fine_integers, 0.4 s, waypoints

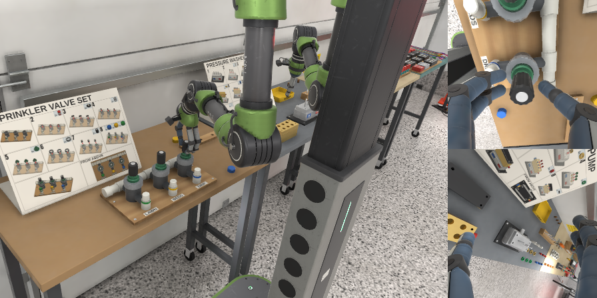R 388 -486 261, 53 -46 -71, 53 -47 71, 126, tips 0 -75 146, 12 74 147, -12 74 147. L 381 103 129, 0 0 -100, 98 -20 0, 43, tips 0 30 145, 12 -29 146, -12 -30 146. Camera -433 893 792, 55 -67 -50, -73 -67 11
38827,-48585,26088,21829,9939,4133,12610,0,-7486,14559,1151,7367,14672,-1152,7367,14672,38120,10267,12948,-24346,-19809,-10,4265,0,3029,14511,1152,-2932,14593,-1151,-2959,14611

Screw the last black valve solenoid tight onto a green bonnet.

38831,-48571,26096,21834,9939,4137,12610,0,-7483,14560,1151,7360,14675,-1152,7360,14675,38011,10318,12953,-17775,-25808,2,4280,0,3040,14506,1152,-2927,14693,-1152,-2921,14602
